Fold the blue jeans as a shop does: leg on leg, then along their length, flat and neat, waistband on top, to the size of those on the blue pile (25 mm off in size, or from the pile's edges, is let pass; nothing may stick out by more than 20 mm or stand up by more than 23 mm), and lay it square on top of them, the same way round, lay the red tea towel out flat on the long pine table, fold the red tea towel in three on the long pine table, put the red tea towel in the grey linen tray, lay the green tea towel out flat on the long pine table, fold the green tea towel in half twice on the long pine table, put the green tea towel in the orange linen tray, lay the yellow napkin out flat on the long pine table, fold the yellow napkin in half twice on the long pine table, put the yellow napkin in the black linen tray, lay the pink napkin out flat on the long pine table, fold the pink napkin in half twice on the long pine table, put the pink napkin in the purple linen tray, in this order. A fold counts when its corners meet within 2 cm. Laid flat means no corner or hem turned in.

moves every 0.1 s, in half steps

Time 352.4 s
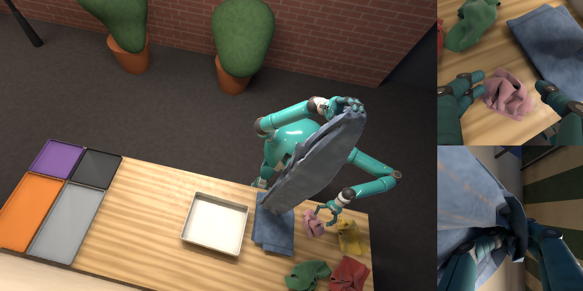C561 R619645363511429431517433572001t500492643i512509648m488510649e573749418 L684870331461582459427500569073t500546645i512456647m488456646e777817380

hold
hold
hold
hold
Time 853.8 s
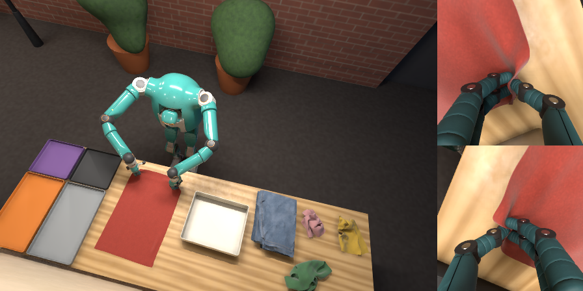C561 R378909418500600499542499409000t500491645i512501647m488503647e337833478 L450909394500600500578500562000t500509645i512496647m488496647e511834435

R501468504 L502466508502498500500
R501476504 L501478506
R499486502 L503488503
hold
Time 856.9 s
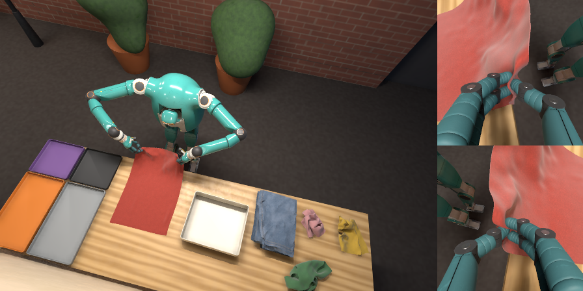C561 R382888452556582487499485401000t500491645i512500646m488503647e307827520 L455888434444581513543515589000t500508645i512495647m488496647e556831456

R493478473508516475500 L494478475517486519500
R489482453508516475500 L489480455519486518500
R488482443509514477500e509516477 L486484444518484516500
R487484439508512484500 L487488439515486511500
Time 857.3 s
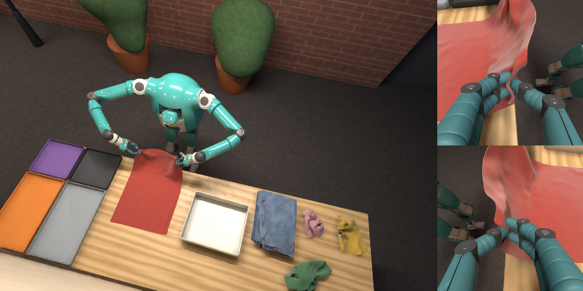C561 R381884443568571485485493401000t500491645i512500646m488503647e308830519 L453883426432571516531507595000t500508645i512495647m488496647e556834456

R485484438507510488500 L489492439512490507500
R486492442506508492500 L490496441509492504500
R487494446505508495500 L489496447507494502500e472504476
R490498457503506497500 L490496459504494501500
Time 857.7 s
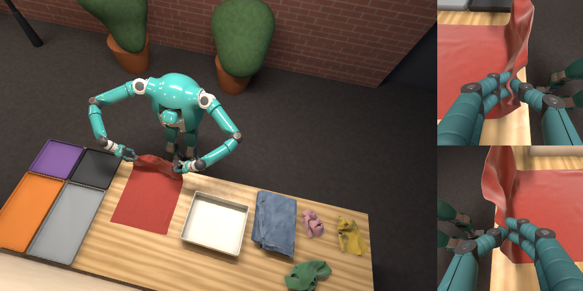C561 R378881431572567483479499402000t500491645i512500646m488503647e311834511 L451881413428567518525501597000t500508645i512495647m488496647e549836452

R495502470 L491498473
R498500484500502500500 L494496485500498500500
hold
hold
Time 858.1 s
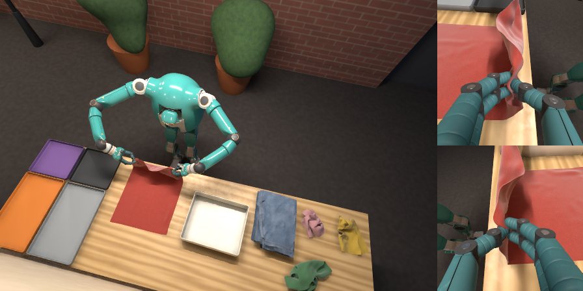C561 R377881426572567483477500403000t500491645i512500646m488503647e313835508 L449881410428567517523500597000t500508645i512495647m488496647e547837450

R500500502
hold
hold
hold
R500498498
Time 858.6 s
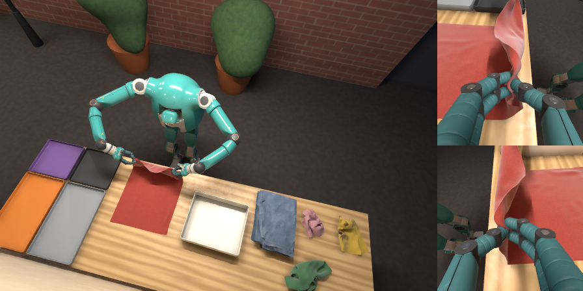C561 R377881427572567483477500403000t500491645i512500646m488503647e313835508 L449881410428567517523500597000t500508645i512495647m488496647e547837450

hold
hold
hold
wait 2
B505500500
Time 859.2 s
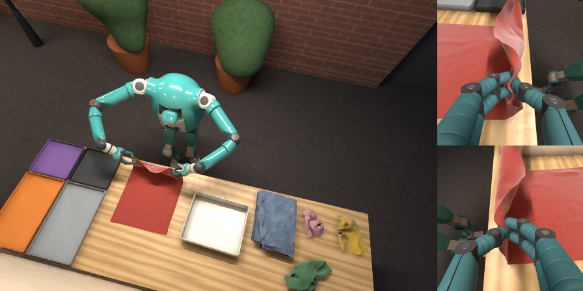C561 R377881426572567483477500403000t500491645i512500646m488503647e313835508 L449881410428567517523500597000t500508645i512495647m488496647e547837450

B517499501
L499500496 B532497501
L498504490 B543496502
R496506493 B545496502
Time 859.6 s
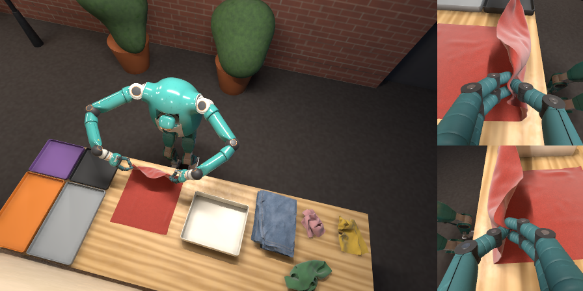C561 R373881412572567483477500403000t500491645i512500646m488503647e309834496 L445881396428567516522500598000t500508645i512495647m488496647e544837439

B538497502
B523498501
hold
hold
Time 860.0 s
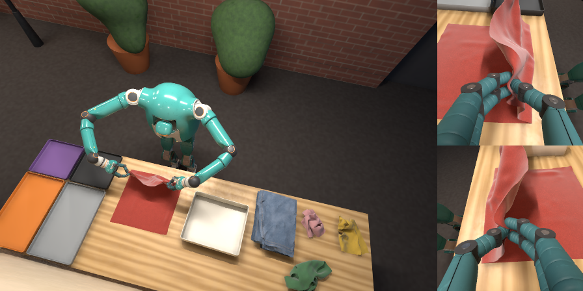C561 R370881404572567484478500402000t500491645i512500646m488503647e306835484 L443881387428567517522500598000t500508645i512495647m488496647e540837428

hold
hold
hold
hold
